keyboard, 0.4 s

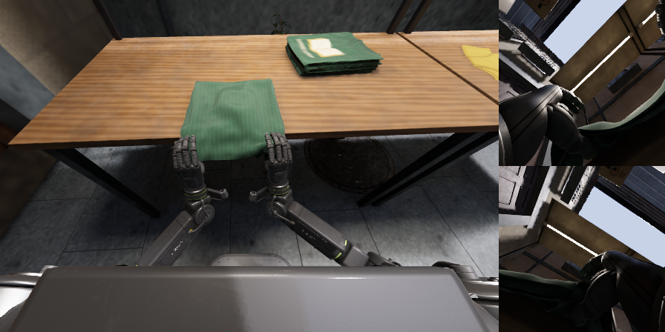R 48 341 309, -24 -34 91, 9 -94 -33, 52, tips 13 7 105, 18 71 105, 3 72 105, -11 71 102, -23 72 92. L -146 341 299, -6 -34 94, -2 94 34, 53, tips 13 -7 105, 18 -72 105, 3 -73 105, -11 -72 102, -23 -73 92. Base. Head 0 56. Camera 1179, 0 83 56, 100 0 0

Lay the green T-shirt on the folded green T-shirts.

R> a1 f2 w1 x2 thumb 0 3 0 index -1 -3 0 middle 0 -1 0 ring 0 -7 1 little 0 -4 0 L> f2 w2 x5 thumb 0 -5 0 index 0 3 0 middle 0 2 0 ring 0 5 0 little 0 6 0
